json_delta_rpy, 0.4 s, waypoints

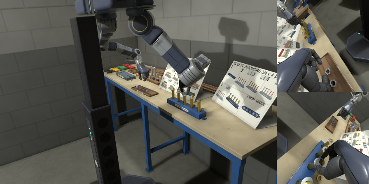R 441 -71 121, 0 -1 -100, -15 99 -1, 9, tips 15 30 124, 15 64 125, 7 44 64, -10 41 57, -21 41 52. L 384 370 101, 0 0 -100, 0 100 0, 19, tips 17 -23 107, 17 -71 108, 6 -43 74, -10 -40 66, -21 -39 59. Base. Camera -357 -979 595, 43 83 -35, 87 -48 -8

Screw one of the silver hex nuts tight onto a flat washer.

{"right": {"position": {"x": 0.2, "y": -0.8, "z": -1.2}, "rotation": {"roll": 0.0, "pitch": -0.4, "yaw": -40.9}, "grip": 0.00, "thumb": {"thumb_x": 1.0, "thumb_y": 10.8, "thumb_z": -2.9}, "index": {"index_x": 0.8, "index_y": -9.8, "index_z": -2.5}, "middle": {"middle_x": 0.0, "middle_y": 1.0, "middle_z": -1.0}, "ring": {"ring_x": -0.5, "ring_y": 1.7, "ring_z": -1.8}, "little": {"little_x": 0.2, "little_y": 0.4, "little_z": -0.7}}, "left": {"position": {"x": 0.1, "y": -0.1, "z": -0.1}, "thumb": {"thumb_x": 0.1, "thumb_y": -0.8, "thumb_z": 0.0}, "index": {"index_x": -0.8, "index_y": 0.0, "index_z": -0.3}, "middle": {"middle_x": 0.0, "middle_y": -0.1, "middle_z": -0.6}, "ring": {"ring_x": 0.0, "ring_y": 0.0, "ring_z": -0.6}, "little": {"little_x": 0.2, "little_y": 0.0, "little_z": 0.1}}, "base": {"forward": -0.1, "left": 0.2, "turn_left": 0.0}}
